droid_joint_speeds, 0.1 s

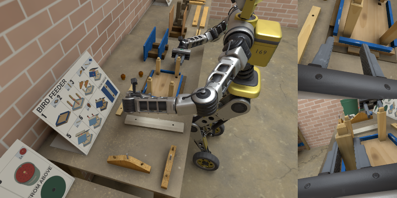R joints 25 32 -56 109 -60 38 -79, 318 80 137, -9 100 0, 100 9 0, 23. L joints 51 76 -65 73 -35 81 -103, 414 375 114, 8 -85 -53, -100 -9 0, 48. Torso joints 380. Base. Camera 135 1004 794, 26 -64 -72, -93 -37 0

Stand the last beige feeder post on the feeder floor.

[-0.01, 0.00, 0.00, 0.00, 0.00, 0.00, -0.01, 1.00, 0.00, 0.00, 0.00, -0.01, 0.00, 0.00, 0.00, 0.56, -0.001, 0.000, 0.000, 0.00]
